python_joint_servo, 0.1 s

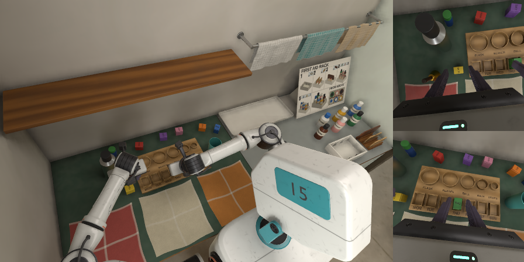R joints 103 -2 -99 89 -107 83 95, 506 84 834, 50 -1 -87, -3 -100 0, 46. L joints 113 58 -106 104 -88 81 45, 513 301 859, 26 0 -97, 0 -100 0, 64. Torso joints 205. Base. Camera 39 354 1792, 50 -37 -79, -47 -88 12
right.servo_j([1.805, -0.039, -1.721, 1.547, -1.861, 1.443, 1.656])
right.gripper.move(0.046)
left.servo_j([1.981, 1.019, -1.841, 1.814, -1.533, 1.411, 0.784])
left.gripper.move(0.064)
torso.move(0.205)
base.move(0.000, 0.000, 0.000)

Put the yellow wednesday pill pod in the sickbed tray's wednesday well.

right.servo_j([1.838, 0.051, -1.693, 1.597, -1.835, 1.440, 1.567])
right.gripper.move(0.049)
left.servo_j([1.981, 1.018, -1.841, 1.814, -1.533, 1.412, 0.784])
